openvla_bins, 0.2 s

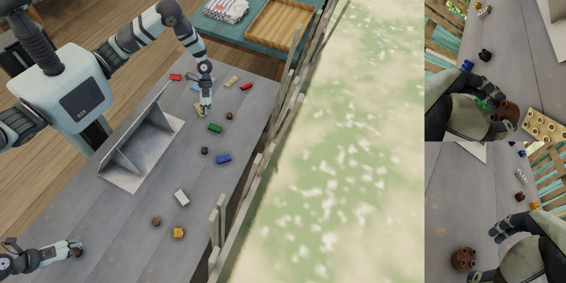R -489 375 795, -1 52 86, 87 -41 26, 50, tips 13 8 104, 20 71 105, 6 70 105, -8 34 55. L -40 -154 1126, -1 52 86, -7 -85 51, 24, tips 13 -20 104, 20 -57 105, 4 -57 105, -8 -35 47. Base. Camera 945, 1 -52 -86

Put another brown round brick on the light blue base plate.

128 129 130 128 122 118 159 128 128 128 128 128 128 128 128 128 128 128 128 127 92 150 128 121 116 29 128 128 128 128 128 128 128 128 128 128 128 128 128 128 128
